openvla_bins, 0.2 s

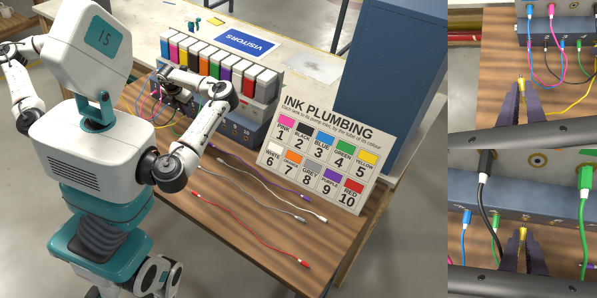R -156 -153 1631, 20 47 86, 79 44 -43, 13. L -415 -294 1562, 15 45 88, 87 36 -33, 13. Base. Camera 1071, 3 -73 -69

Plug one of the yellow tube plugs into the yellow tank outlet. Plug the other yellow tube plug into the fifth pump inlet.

131 126 130 128 128 128 0 128 128 128 128 128 128 0 128 128 128
